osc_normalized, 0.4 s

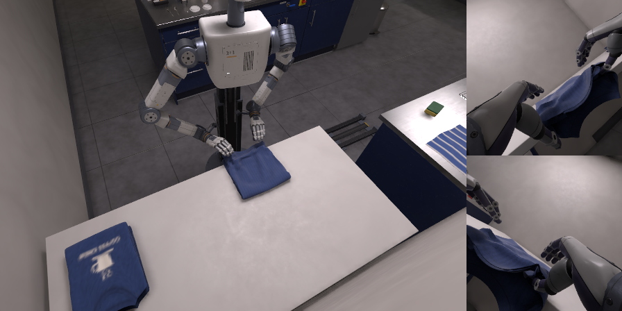R 272 -97 56, 68 46 -57, 47 32 82, 47, tips 15 14 125, 21 77 126, 4 76 125, -12 76 122, -27 79 109. L 202 82 40, 76 -13 -64, -63 11 -77, 96, tips 15 12 123, 21 -106 124, 4 -107 126, -13 -107 122, -27 -102 104. Base. Camera 1082 -290 1183, -57 15 -81, 26 97 0

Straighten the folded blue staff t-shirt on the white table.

[-0.009, -0.012, -0.020, 0.004, -0.010, 0.000, 0.31, 0.000, 0.037, 0.000, 0.000, -0.032, 0.000, 0.000, -0.034, 0.000, 0.000, -0.027, 0.000, -0.001, -0.033, 0.000, 0.000, 0.000, 0.000, 0.000, 0.000, 0.000, -1.00, 0.000, 0.000, 0.000, 0.000, 0.000, 0.000, 0.000, 0.000, 0.000, 0.000, 0.000, 0.000, 0.000, 0.000, 0.000, 0.000, 0.000, 0.000]
